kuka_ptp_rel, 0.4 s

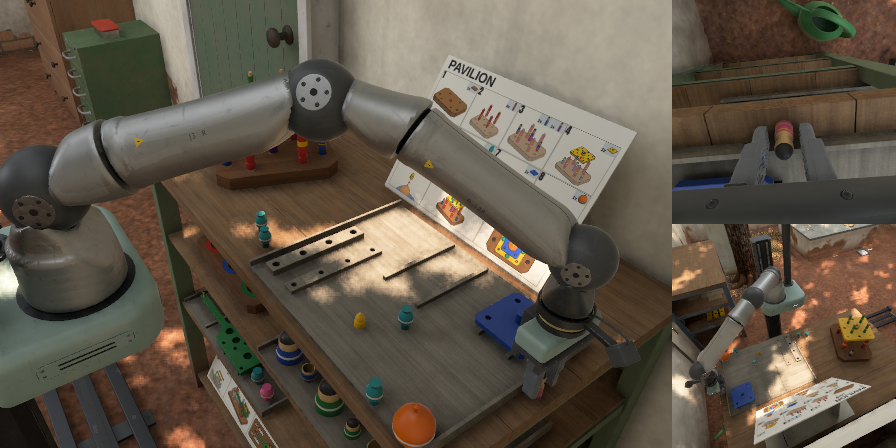R joints 27 68 -39 60 40 65 26, 523 -477 889, 0 0 -100, -100 0 0, 28. Torso joints 574. Base. Camera -2 -743 1533, 46 67 -59, 83 -56 0

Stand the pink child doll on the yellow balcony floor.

PTP_REL {A1 0.00, A2 0.03, A3 0.02, A4 0.03, A5 0.01, A6 -0.05, A7 -0.02}
GRIP(19.8)
